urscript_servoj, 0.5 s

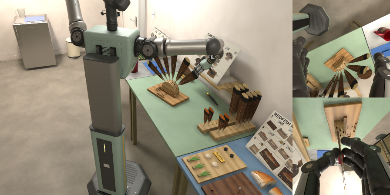R joints -6 99 -11 92 -55 38 -47, 456 -497 312, 22 52 -82, -86 50 9, 1, tips 0 -10 145, 23 8 147, 0 9 146, -23 9 147. L joints 151 30 -128 106 -76 48 -17, 479 199 563, 0 0 -100, 99 16 0, 126, tips 0 76 145, 23 -74 147, 0 -74 147, -23 -74 147. Torso joints 944. Base. Camera -1193 -636 1120, 80 26 -54, 32 -95 1
servoj([-0.0962, 1.7228, -0.1853, 1.6083, -0.9596, 0.6696, -0.8285]) # right
rq_move(252) # right
set_thumb([0.000, -0.010, 0.145]) # right
set_index([0.023, 0.008, 0.147]) # right
set_middle([0.000, 0.009, 0.146]) # right
set_ring([-0.023, 0.009, 0.147]) # right
servoj([2.6296, 0.5289, -2.2333, 1.8475, -1.3244, 0.8312, -0.2953]) # left
rq_move(0) # left
set_thumb([0.000, 0.076, 0.145]) # left
set_index([0.023, -0.074, 0.147]) # left
set_middle([0.000, -0.074, 0.147]) # left
set_ring([-0.023, -0.074, 0.147]) # left
set_torso([0.944])
set_base([0.000, 0.000, 0.0000])

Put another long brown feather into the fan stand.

servoj([-0.0934, 1.7220, -0.1887, 1.6082, -0.9595, 0.6692, -0.8295]) # right
rq_move(214) # right
set_thumb([0.000, -0.020, 0.145]) # right
set_index([0.023, 0.018, 0.147]) # right
set_middle([0.000, 0.018, 0.147]) # right
set_ring([-0.023, 0.018, 0.147]) # right
set_base([0.000, 0.000, -0.0002])
